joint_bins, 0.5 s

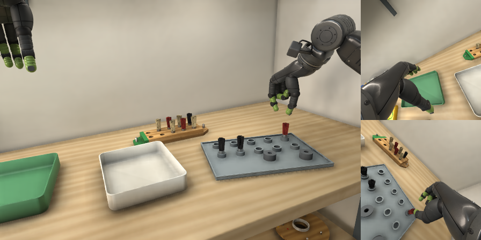R joints -13 28 29 132 29 -90 13, 322 -417 102, 0 0 -100, 96 -29 0, 14, tips 15 26 124, 15 68 126, 6 43 74, -10 40 66, -21 39 60. L joints 95 33 -85 88 68 -71 46, 579 109 288, 0 0 -100, -98 22 0, 96, tips 15 12 123, 21 -106 124, 4 -106 125, -13 -107 122, -28 -104 102. Torso joints 381. Camera 62 254 322, 66 -67 -33, -73 -68 -7

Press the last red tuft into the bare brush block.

115 116 126 117 121 153 119 37 128 128 128 128 128 128 128 128 128 128 128 128 128 128 128 128 128 128 128 128 128 128 255 128 128 128 128 128 128 128 128 128 128 128 128 128 128 128 128
